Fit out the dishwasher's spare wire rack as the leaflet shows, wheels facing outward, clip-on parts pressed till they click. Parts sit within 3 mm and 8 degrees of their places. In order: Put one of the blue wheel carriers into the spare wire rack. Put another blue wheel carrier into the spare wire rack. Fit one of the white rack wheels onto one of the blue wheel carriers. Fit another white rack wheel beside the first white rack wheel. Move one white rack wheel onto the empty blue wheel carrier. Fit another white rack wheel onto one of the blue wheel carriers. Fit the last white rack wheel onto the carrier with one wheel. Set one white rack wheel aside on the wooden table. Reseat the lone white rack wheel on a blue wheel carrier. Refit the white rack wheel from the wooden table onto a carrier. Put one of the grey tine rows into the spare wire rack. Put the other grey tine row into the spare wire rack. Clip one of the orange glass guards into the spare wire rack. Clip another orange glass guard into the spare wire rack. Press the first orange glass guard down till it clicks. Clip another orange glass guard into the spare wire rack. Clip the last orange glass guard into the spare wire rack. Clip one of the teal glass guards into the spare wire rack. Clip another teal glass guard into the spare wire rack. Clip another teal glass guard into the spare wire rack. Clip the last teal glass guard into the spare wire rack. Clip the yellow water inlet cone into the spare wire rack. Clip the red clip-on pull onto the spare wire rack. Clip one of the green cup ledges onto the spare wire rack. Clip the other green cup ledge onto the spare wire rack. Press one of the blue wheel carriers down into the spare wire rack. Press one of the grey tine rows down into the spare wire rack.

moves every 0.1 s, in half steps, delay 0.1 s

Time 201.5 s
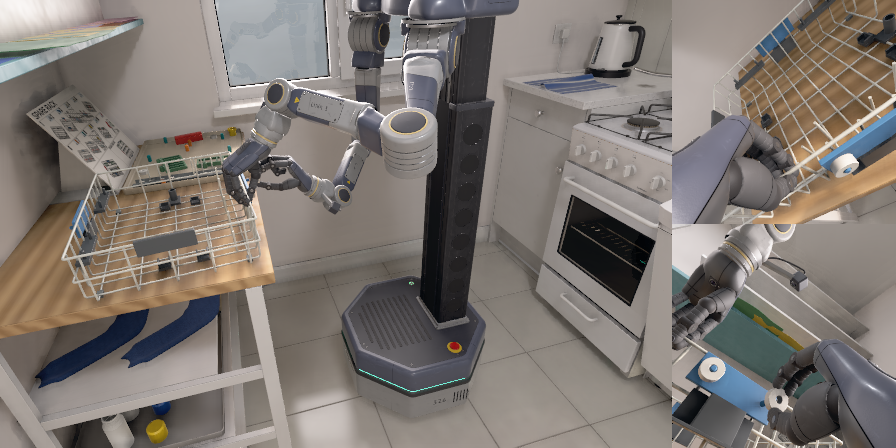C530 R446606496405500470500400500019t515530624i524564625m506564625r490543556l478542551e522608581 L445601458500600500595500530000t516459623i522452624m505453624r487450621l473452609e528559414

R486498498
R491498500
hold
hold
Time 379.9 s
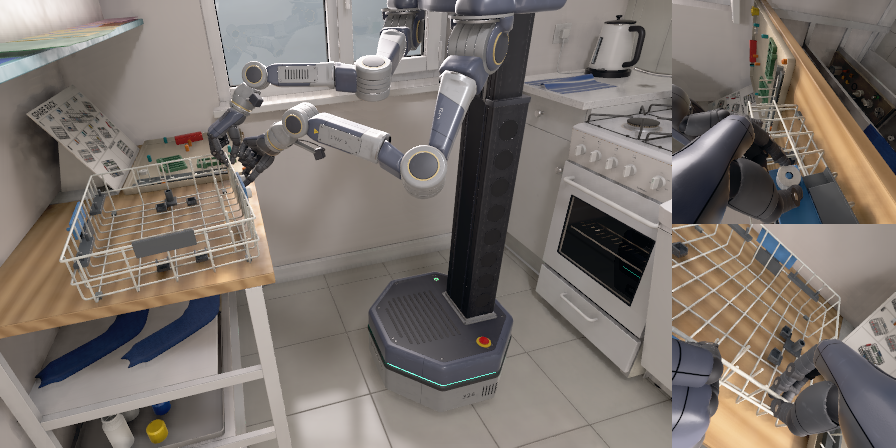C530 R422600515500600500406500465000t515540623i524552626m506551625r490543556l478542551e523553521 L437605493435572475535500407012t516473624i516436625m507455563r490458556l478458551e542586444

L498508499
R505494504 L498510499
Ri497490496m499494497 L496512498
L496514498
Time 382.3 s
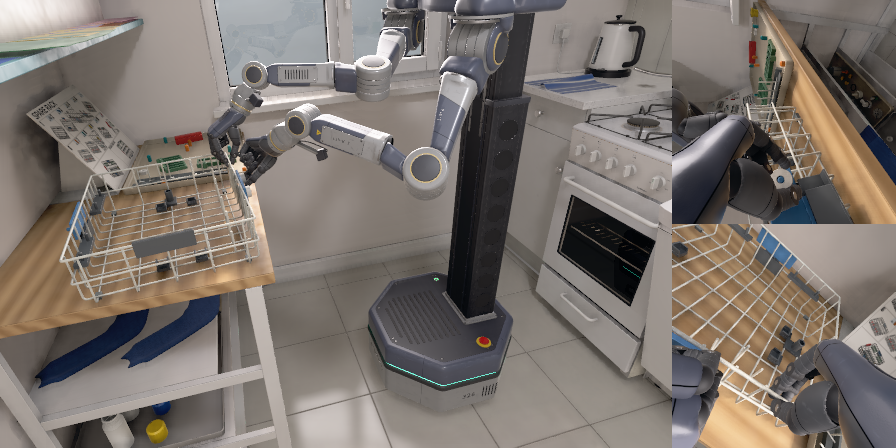C530 R422600515500600500406500465000t515540624i524552626m507551625r490543556l478542551e523553521 L438606494435572475535500406013t515474625i515435626m506457574r490459566l479460559e543587445

Lt500509499i500490499
hold
Lt500503500i500495500
hold
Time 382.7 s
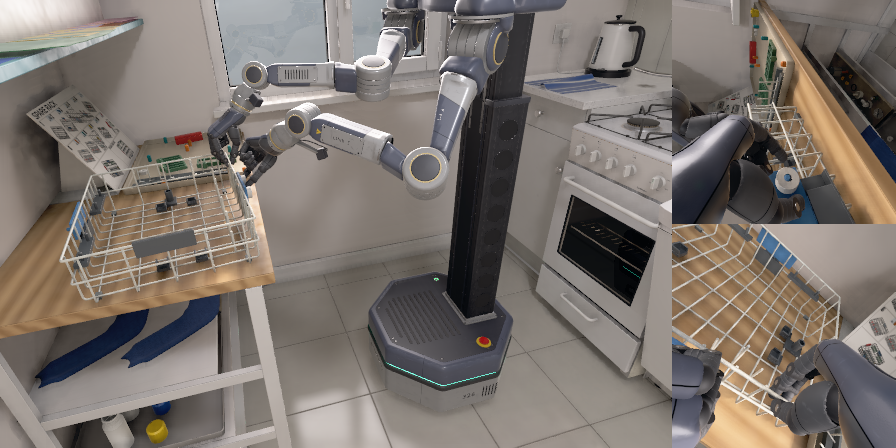C530 R422600515500600500406500465000t515540624i524552626m507551625r490543556l478542551e523553521 L438605494435572475535500406027t515483624i515425625m506457574r490459566l479460559e543587445

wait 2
L513498506
L522498509t500499500
Rt501510496m499495497 L530498501
L535498488
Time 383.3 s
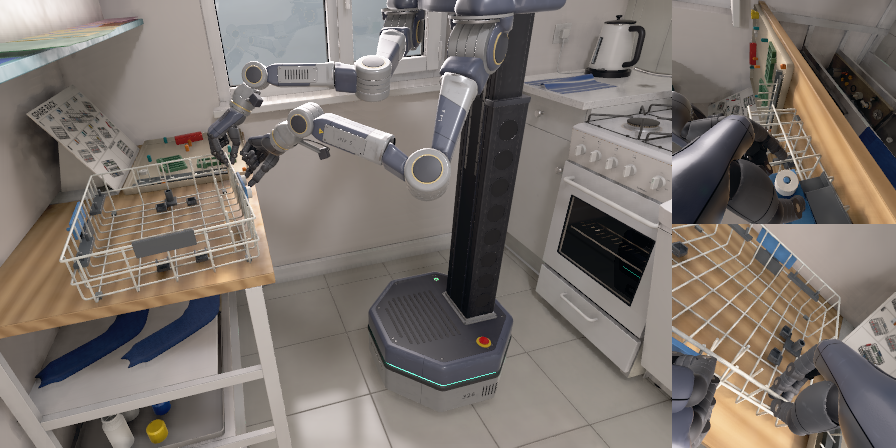C530 R422600515500600500406500465000t515540624i524552626m507551625r490543556l478542551e523553521 L440605495435572475535500406028t515483624i515424626m506457574r490459566l479460559e545588445

L532498471
L524500458
L520500454
L519500456
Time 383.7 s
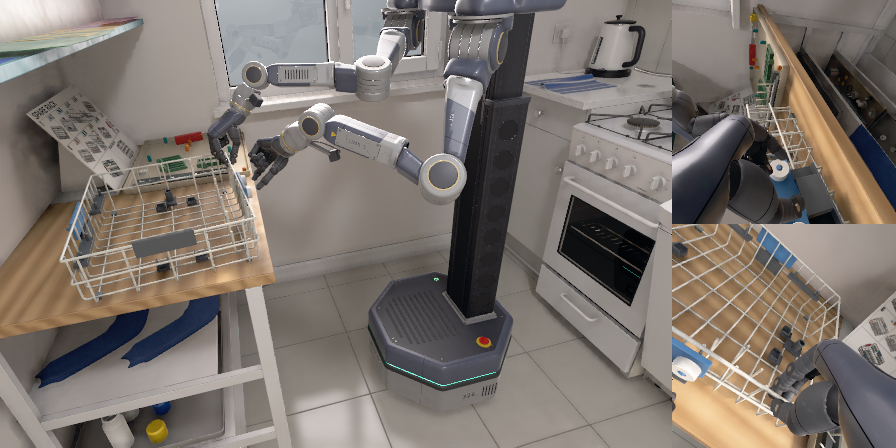C530 R422600515500600500406500465000t516540623i524552626m507551625r490543556l478542551e523553521 L446605488435571475535500406028t515482624i515424626m506457574r490459566l479460559e552590443

L518498458e524494483
L513496460
L499496471
L485498486
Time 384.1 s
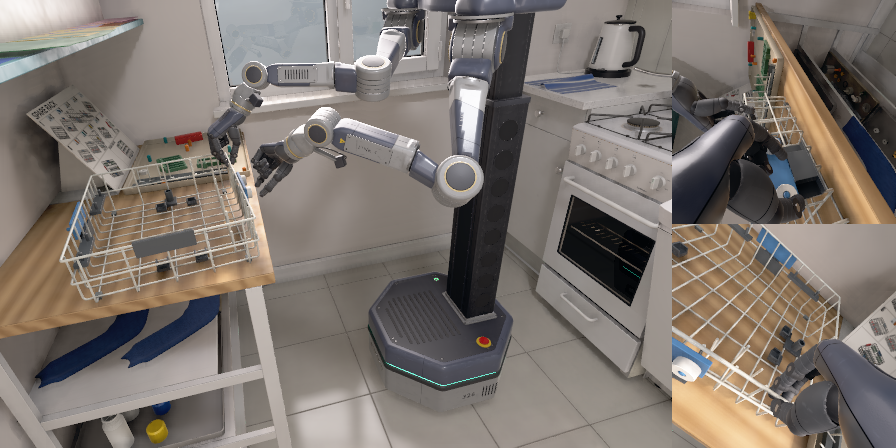C530 R422600515500600500406500465000t516540623i524552626m507551625r490543556l478542551e523553521 L450605478435572475535500406028t515482624i515424626m506457574r490459566l479460559e558590440

hold
L497496501
hold
hold
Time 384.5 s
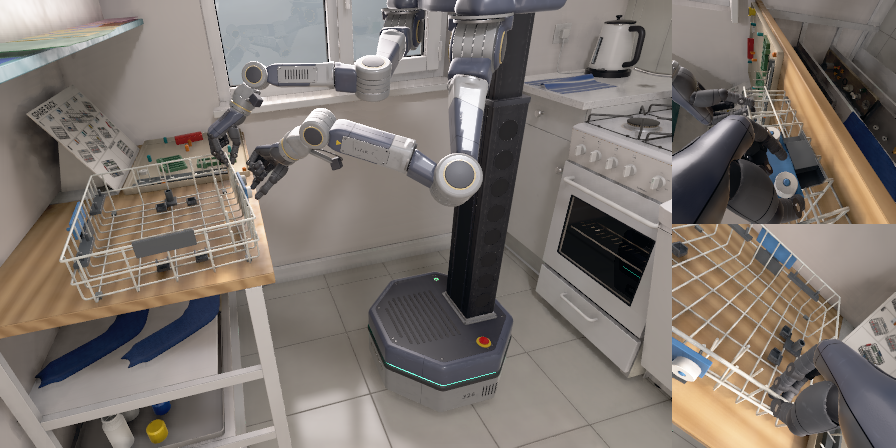C530 R422600515500600500406500465000t516540623i524552626m507551625r490543556l478542551e523553521 L447605476435572475535500406027t515482624i515424626m506457574r490459566l479460559e557589439

L497498501i500501500
L492496498t500495499i500505499m500500499r500500499
L489496495t500497500i500504500m500499500r500501500
L491496496t500497500i500503500m500499500
